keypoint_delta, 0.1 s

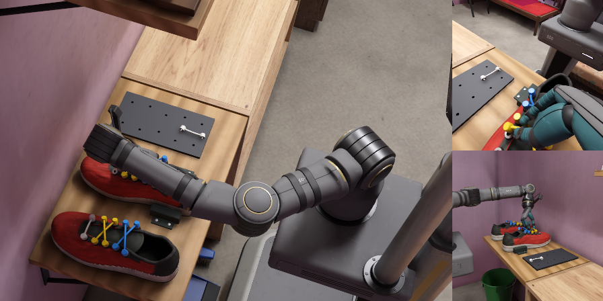R -39 1415 880, -22 85 48, 94 31 -11, 0, tips 12 30 104, 13 49 105, 5 37 63. Base. Camera 1515, 9 84 54, 99 -11 0

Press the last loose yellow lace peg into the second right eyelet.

R501500501496498500504501499t500500500i499506501m500500500 B500500500
